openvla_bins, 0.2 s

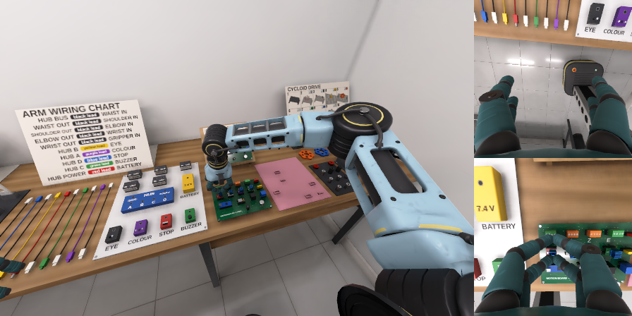R -64 101 574, -5 66 75, 96 -17 21, 0, tips 19 -7 130, 19 6 130, -19 7 130, -19 -7 130. L -435 210 236, 0 77 63, 94 -22 27, 112, tips 19 66 131, 19 -66 131, -19 -66 131, -19 66 131. Base. Camera 1303, 0 -77 -63

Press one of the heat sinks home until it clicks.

128 132 132 128 128 128 0 128 128 128 128 128 128 128 128 128 128 128 128 128 128 128 128 128 128 255 128 128 128 128 128 128 128 128 128 128 128 128 128 128 128
